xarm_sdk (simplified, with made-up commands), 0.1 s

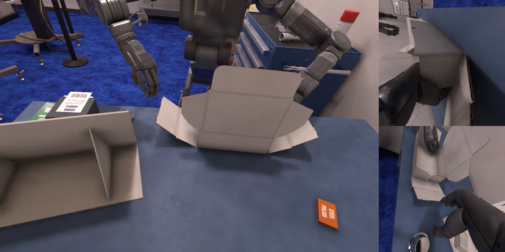R 513 -133 151, 6 -8 -99, 35 93 -6, 65, tips 15 13 125, 20 93 128, 4 91 125, -13 96 122, -28 96 106. L 501 293 23, 69 11 -71, -10 99 6, 0, tips 15 -38 124, 21 -52 125, 4 -51 125, -13 -49 122, -27 -48 109. Base. Camera 1017 109 503, -72 -11 -69, -23 97 8
right.set_servo_cartesian([512.8, -133.1, 151.5, -176.8, 4.8, 159.6])
right.set_gripper_position(572)
right.move_thumb(15.4, 12.6, 125.4)
right.move_index(20.4, 93.0, 127.7)
right.move_middle(4.1, 91.3, 125.4)
right.move_ring(-12.7, 96.2, 121.8)
right.move_little(-27.6, 96.2, 106.5)
left.set_servo_cartesian([501.2, 293.2, 23.3, 175.5, 44.4, -177.2])
left.set_gripper_position(0)
left.move_thumb(14.9, -38.2, 123.9)
left.move_index(21.2, -51.8, 124.9)
left.move_middle(4.3, -50.7, 125.3)
left.move_ring(-13.0, -49.0, 122.3)
left.move_little(-27.2, -48.4, 108.7)
base.move(0.0, 0.0, 0.0)

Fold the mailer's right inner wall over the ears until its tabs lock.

right.set_servo_cartesian([521.0, -162.4, 116.5, -179.5, 5.1, 159.8])
right.set_gripper_position(722)
right.move_thumb(15.0, -1.7, 124.6)
right.move_index(20.5, 99.1, 125.2)
right.move_middle(4.1, 95.8, 125.3)
right.move_little(-27.6, 96.2, 105.9)
left.set_servo_cartesian([500.8, 292.8, 21.6, 175.6, 44.4, -177.1])
left.set_gripper_position(5)
left.move_thumb(16.7, -53.6, 118.7)
left.move_index(20.1, -44.9, 122.1)
left.move_middle(4.3, -46.0, 122.7)
left.move_ring(-12.4, -46.2, 120.9)
left.move_little(-27.3, -48.5, 109.3)
